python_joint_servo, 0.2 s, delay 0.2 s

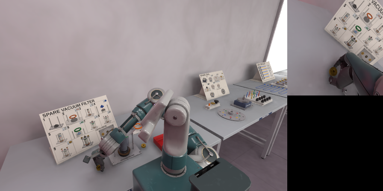R joints 118 2 -112 113 69 -65 104, 429 168 15, -1 0 -100, 96 27 -1, 21, tips 15 22 124, 15 71 126, 7 44 63, -10 43 56, -22 42 51. Torso joints 563. Base. Camera -204 253 657, 80 -47 -37, -51 -86 -2
arm.servo_j([2.057, 0.037, -1.950, 1.974, 1.209, -1.130, 1.818])
arm.gripper.move(0.021)
arm.move_thumb(0.015, 0.022, 0.124)
arm.move_index(0.015, 0.071, 0.126)
arm.move_middle(0.007, 0.044, 0.063)
arm.move_ring(-0.010, 0.043, 0.056)
arm.move_little(-0.022, 0.042, 0.051)
torso.move(0.563)
base.move(0.000, 0.000, 0.000)

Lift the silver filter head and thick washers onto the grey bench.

arm.servo_j([2.057, 0.037, -1.950, 1.974, 1.210, -1.129, 1.817])
arm.gripper.move(0.028)
arm.move_thumb(0.015, 0.017, 0.124)
arm.move_index(0.015, 0.077, 0.126)
arm.move_middle(0.007, 0.044, 0.073)
arm.move_ring(-0.010, 0.040, 0.065)
arm.move_little(-0.021, 0.039, 0.058)
